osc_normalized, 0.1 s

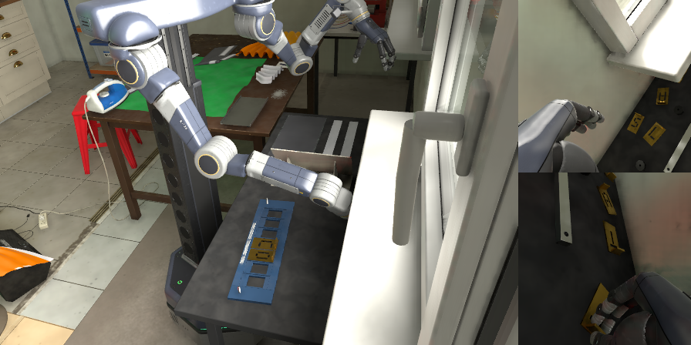R 620 40 741, 30 -7 -95, 25 97 1, 3, tips 16 36 125, 24 56 126, 7 54 126, -10 40 66, -21 39 60. L 352 463 1058, 0 0 -100, -100 0 0, 96, tips 15 12 123, 21 -106 124, 4 -106 125, -13 -107 122, -28 -104 102. Base. Camera 1010 -740 1579, -58 57 -57, 73 67 -7

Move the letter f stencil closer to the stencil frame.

[0.001, 0.002, 0.007, 0.000, 0.000, 0.000, 1.00, 0.006, -0.012, 0.001, 0.000, 0.000, 0.000, 0.000, -0.016, 0.005, 0.000, 0.000, 0.000, 0.000, 0.000, 0.000, 0.000, 0.000, 0.000, 0.000, 0.000, 0.000, -1.00, 0.000, 0.000, 0.000, 0.000, 0.000, 0.000, 0.000, 0.000, 0.000, 0.000, 0.000, 0.000, 0.000, 0.000, 0.000, 0.000, 0.000, 0.000]
